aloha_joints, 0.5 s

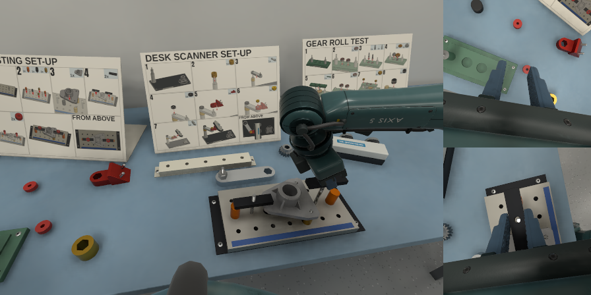R joints 97 47 -103 120 -100 110 160, 382 -273 119, 1 -51 -86, -100 -3 1, 22. L joints 80 100 -61 129 -97 81 43, 376 420 233, 49 10 -87, 21 -98 1, 32. Torso joints 398. Base. Camera 112 -10 482, 73 -9 -67, -12 -99 0
[1.394, 1.737, -1.063, 2.260, -1.684, 1.422, 0.752, 0.30, 1.687, 0.825, -1.792, 2.103, -1.741, 1.926, 2.792, 0.20, 0.398, 0.000, 0.000, 0.000]

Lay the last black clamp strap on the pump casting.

[1.395, 1.736, -1.061, 2.259, -1.683, 1.423, 0.751, 0.30, 1.699, 0.826, -1.814, 2.111, -1.743, 1.900, 2.804, 0.00, 0.397, 0.000, 0.000, 0.000]
